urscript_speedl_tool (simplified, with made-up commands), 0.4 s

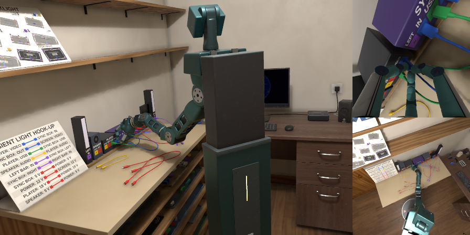R -392 546 1698, -58 78 24, 73 62 -29, 5, tips 0 -16 152, 7 4 148, -7 4 148. Base. Camera 1426, -2 25 97, 100 9 0

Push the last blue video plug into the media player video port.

speedl(in_tool([-0.074, 0.013, -0.086, 0.06, -0.11, -0.35]), a=5)
rq_move(201)
set_thumb([0.000, -0.002, 0.000])
set_index([0.020, 0.012, 0.010])
set_middle([-0.035, 0.020, 0.016])
set_base([0.000, 0.000, 0.000])
